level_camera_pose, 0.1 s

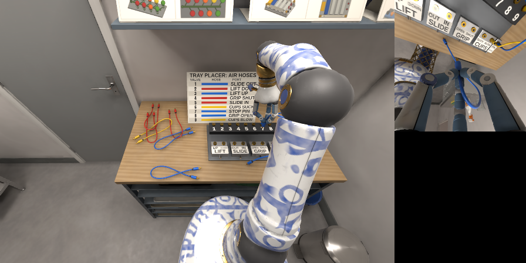R 285 467 458, 23 94 -25, 97 -24 -3, 4, tips 0 -12 147, 9 2 147, -8 3 147. Base. Head 0 50. Camera 734, 0 77 64, 100 0 0
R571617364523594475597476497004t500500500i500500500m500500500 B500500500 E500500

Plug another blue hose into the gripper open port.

R575629367523594476597476497000t500510495i495494497m506495496
